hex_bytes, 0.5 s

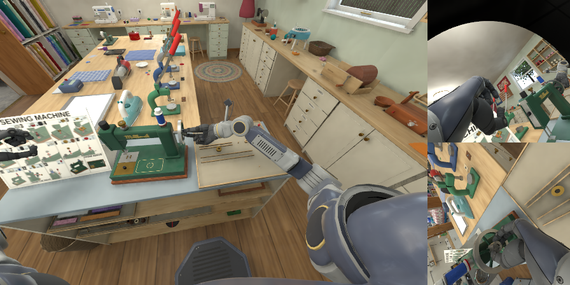R -113 429 418, -100 -3 -8, -7 87 50, 17, tips 16 30 124, 25 62 125, 7 63 126, -10 43 56, -22 42 51. L -569 352 298, 68 41 61, -29 91 -29, 12, tips 17 -28 106, 17 -66 108, 6 -43 74, -10 -40 66, -21 -39 59. Base. Head -11 50. Camera 624, 0 77 64, 100 0 0

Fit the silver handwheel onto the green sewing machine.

7E2801907800800800FA9800800800800800800800800800800800800800800800800800800800800800E08800800800800800800800800800800800800800800800800800800800800
